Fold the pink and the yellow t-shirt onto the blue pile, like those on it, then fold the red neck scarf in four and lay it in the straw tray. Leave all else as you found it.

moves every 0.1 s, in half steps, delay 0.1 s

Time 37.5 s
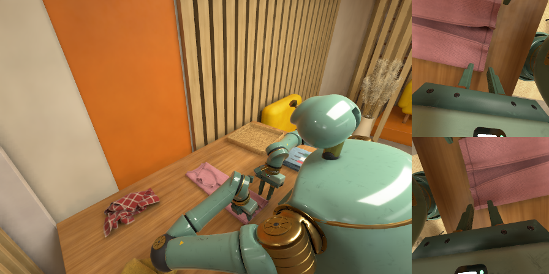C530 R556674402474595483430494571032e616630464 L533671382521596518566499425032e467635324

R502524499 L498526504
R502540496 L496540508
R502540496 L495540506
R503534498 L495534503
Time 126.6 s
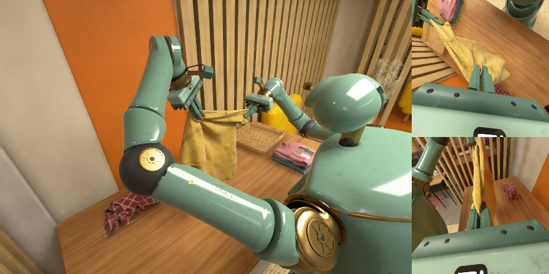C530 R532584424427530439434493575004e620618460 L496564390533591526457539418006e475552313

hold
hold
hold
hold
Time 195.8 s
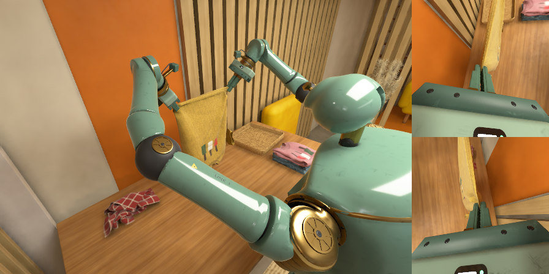C530 R519569472432572486438454564004e608572458 L469566428522575562559540430004e475557327

hold
R502508499501500502500
hold
hold
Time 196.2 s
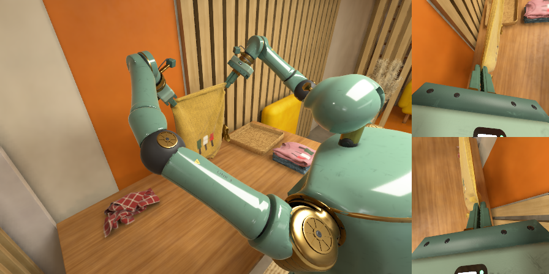C530 R518566474430570487439452563004e605569457 L467563429522574564559542431004e477556331

L502508499
hold
hold
hold
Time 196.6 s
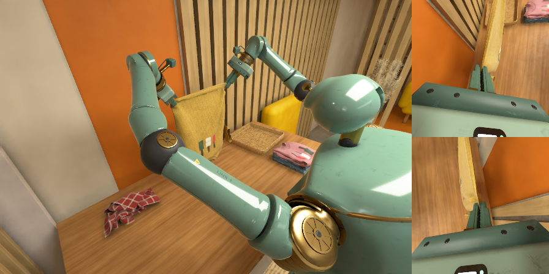C530 R518566474430570487439452563004e605569457 L467563429522574564559542431004e477556331

hold
hold
hold
hold
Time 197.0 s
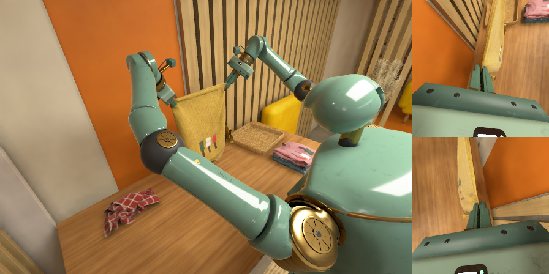C530 R518566474430570487439452563004e605569457 L467563429522574563559542431004e477556331

hold
hold
hold
hold
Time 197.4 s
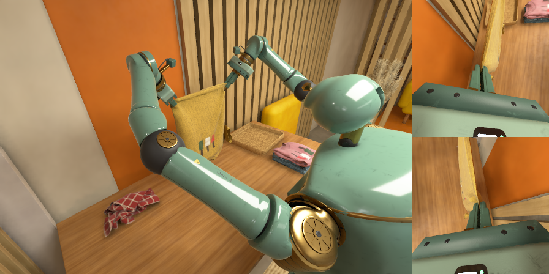C530 R518566474430570487439452563004e605569457 L467563429522574563559542431004e477556331

hold
hold
hold
hold
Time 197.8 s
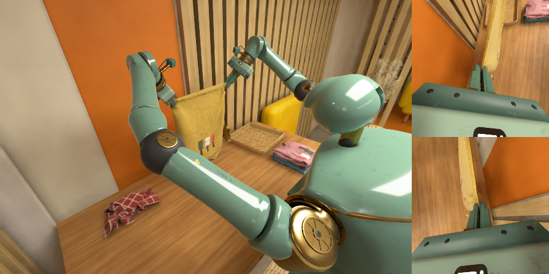C530 R518566474430570487439452563004e605569457 L467563429522574563559542431004e477556331

hold
hold
hold
hold
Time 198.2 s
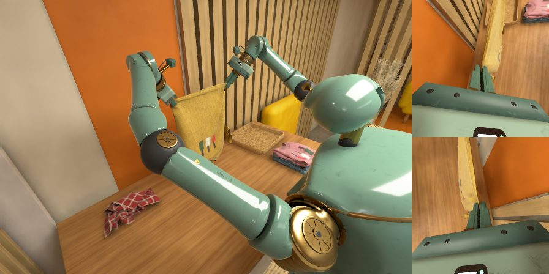C530 R518566474430570487439452563004e605569457 L467563429522574563559542431004e477556331

hold
hold
hold
hold
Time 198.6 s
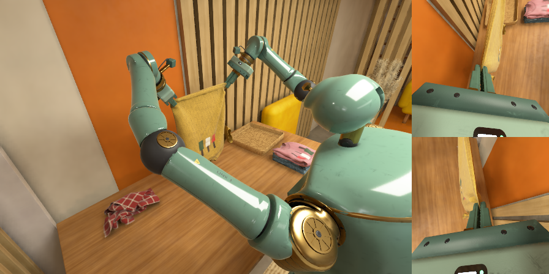C530 R518566474430570487439452563004e605569457 L467563429522574563559542431004e477556331

hold
hold
hold
hold
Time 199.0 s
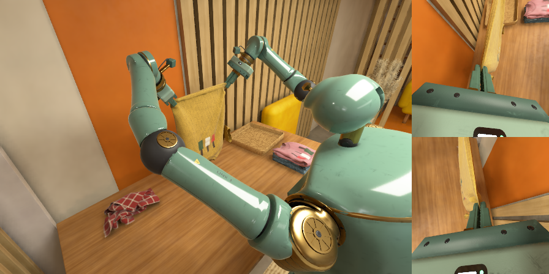C530 R518566474430570487439452563004e605569457 L467563429522574563559542431004e477556331

hold
hold
hold
hold
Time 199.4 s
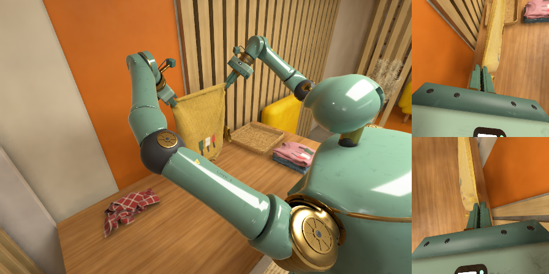C530 R518566474430570487439452563004e605569457 L467563429522574563559542431004e477556331

hold
hold
hold
hold
hold
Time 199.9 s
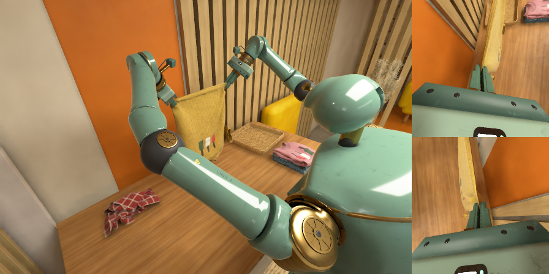C530 R518566474430570487439452563004e605569457 L467563429522574563559542431004e477556331

hold
hold
hold
hold
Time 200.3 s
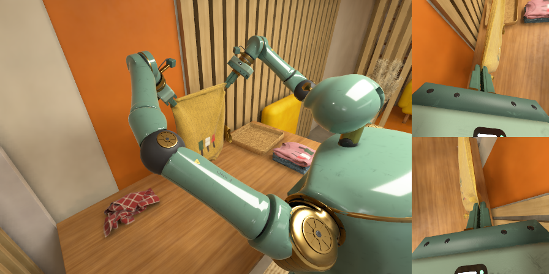C530 R518566474430570487439452563004e605569457 L467563429522574563559542431004e477556331

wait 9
R470516531505500507500 L472518530506500505500
R442526560510500510500 L446526558511500509500
R444538562511502509500 L445538564511498509500
R458540547513502511500 L457540553511498512500
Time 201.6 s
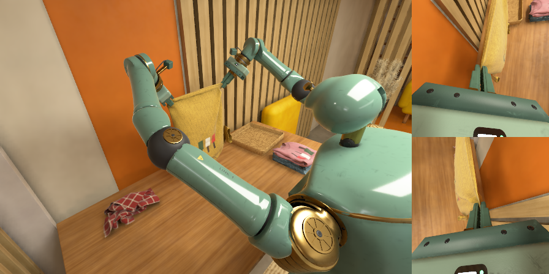C530 R512568480428568488441448561004e599567454 L461564435520572566557546432004e479558338

R473536531514502512500 L473536534512500514500
R484538519513502511500 L486538518513500511500
R500546503506502501500 L497546500503498505500
R512552486499502491500 L511552485493496500500
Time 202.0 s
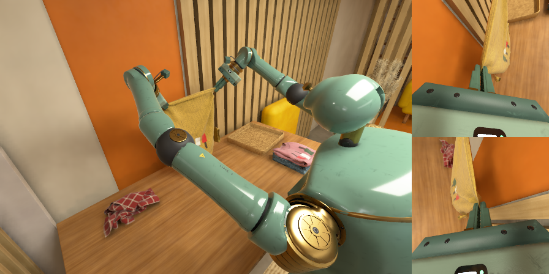C530 R504575489423563495446438557004e596572454 L455572444514568572554556437004e479563343

R526554471496502488500 L525554470488496496500
R537556462495504489500 L535556460487496495500e476500446
R542558456494504487500e543544523 L542558453486496498500e478500445
R545560453495502486500 L546560450486498498500e479504449
